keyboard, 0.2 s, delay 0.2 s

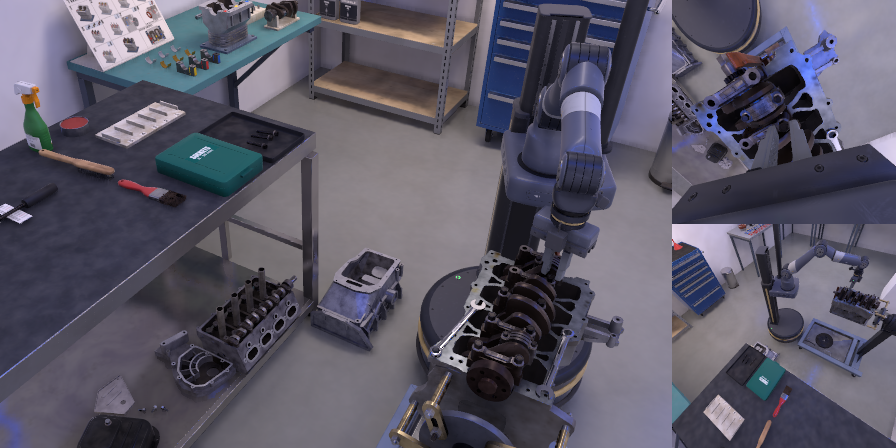R 441 837 987, 0 100 0, 75 0 -66, 19. Base. Camera 1864, 1 60 80, 100 -2 0

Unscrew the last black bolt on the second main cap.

> a1 f5 s1
